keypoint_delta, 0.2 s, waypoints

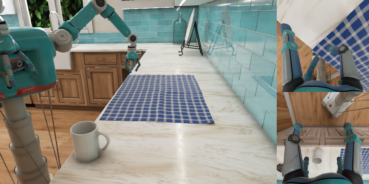R -403 168 601, 0 100 0, 81 0 58, 126, tips 0 -73 123, 72 0 123, 0 72 123, -72 0 123. L -52 357 1362, -1 100 0, 99 1 -13, 34, tips 0 23 123, 92 0 112, 0 -24 123, -94 0 110. Camera 401, -1 36 93, 100 3 0

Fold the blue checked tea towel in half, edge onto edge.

R501500500 L502533505505499500496499501t500500500i504500496m500500500r497500498
